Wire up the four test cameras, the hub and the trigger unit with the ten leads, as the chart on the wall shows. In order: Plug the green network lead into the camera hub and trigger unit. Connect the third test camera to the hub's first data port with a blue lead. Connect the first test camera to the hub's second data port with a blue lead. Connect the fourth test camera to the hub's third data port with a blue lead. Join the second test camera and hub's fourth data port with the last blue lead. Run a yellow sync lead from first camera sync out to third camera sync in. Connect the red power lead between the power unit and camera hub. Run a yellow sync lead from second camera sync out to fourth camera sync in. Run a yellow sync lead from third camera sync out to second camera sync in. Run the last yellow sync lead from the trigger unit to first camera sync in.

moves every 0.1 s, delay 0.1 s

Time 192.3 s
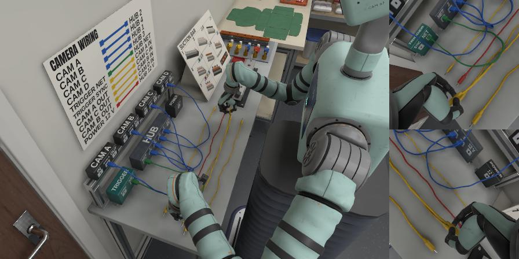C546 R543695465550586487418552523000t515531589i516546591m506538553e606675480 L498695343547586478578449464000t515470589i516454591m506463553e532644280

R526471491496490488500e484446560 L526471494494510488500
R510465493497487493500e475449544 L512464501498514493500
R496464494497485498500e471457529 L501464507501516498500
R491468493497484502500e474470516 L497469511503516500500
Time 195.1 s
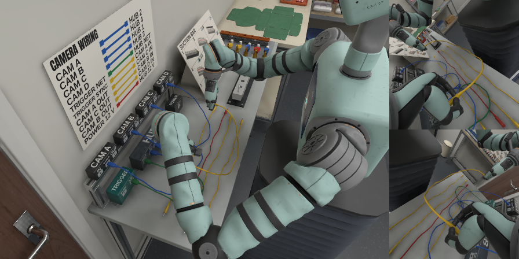C546 R519665444513595527469530410000t515531590i516546591m506538553e569654488 L494664375493596472467471410000t515470589i516454591m506463553e511646306

hold
hold
L501499500 B504504500
B511515499
B520527497
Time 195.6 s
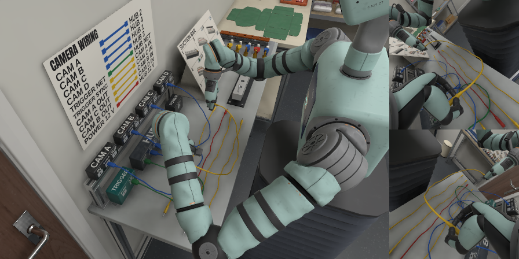C546 R518665444513595527468530410000t515531590i516546591m506538553e568654488 L494664374493596472467471410000t515470589i516454591m506463553e510646306

B525534497
B524533497
B518525498
B509512499
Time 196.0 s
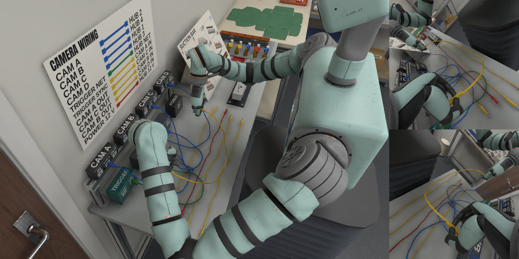C546 R504665434514595527468530410000t515531590i516546591m506538553e555654479 L478665365493596472466472410000t515470589i516454591m506463553e497646297

hold
Rt502517491
hold
L496501497500500499500
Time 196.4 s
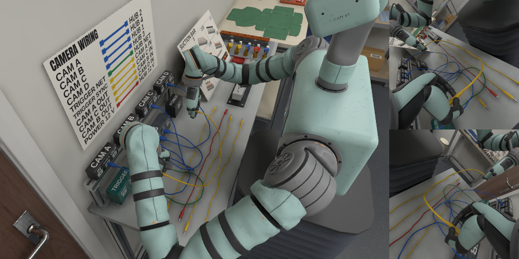C546 R503665434513596527467529410000t515531590i516546591m506538553e553654478 L477664365492596472466471410000t515470589i516454591m506463553e493646296

hold
hold
hold
hold
